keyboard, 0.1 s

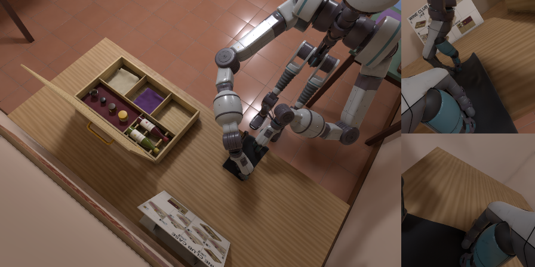R 328 1356 381, 0 100 0, 59 0 -81, 10, tips 21 42 153, 30 73 155, 6 73 154. L 432 1357 536, 0 100 -1, 56 1 83, 2, tips 21 -46 153, 30 -69 154, 6 -69 154. Base. Camera 2197, 7 91 40, 100 -8 0

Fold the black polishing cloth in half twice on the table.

R> d1 L> a1 r1 w1 q1 z2
